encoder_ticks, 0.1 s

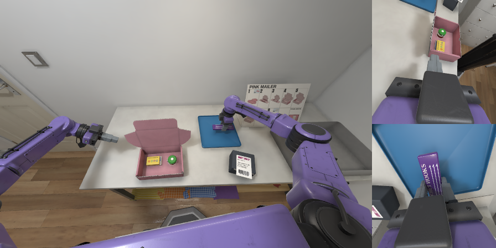R joints 76 48 89 71 -69 -89 -31, 589 -340 80, 1 0 -100, 99 -16 1, 37. L joints 74 62 90 71 -5 -97 -66, 525 290 182, -12 -83 -54, -99 8 11, 0. Torso joints 816. Base. Head -9 50. Camera 126 -13 727, 63 -10 -77, -16 -99 0
2908,2594,3055,2853,1258,1034,1701,37,2893,2749,3071,2852,1995,945,1299,0,816,0,0,2048,1942,2622

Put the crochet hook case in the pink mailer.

2957,2658,3040,3051,1281,973,1847,27,2893,2749,3071,2852,1994,946,1300,0,816,0,0,2048,1942,2622
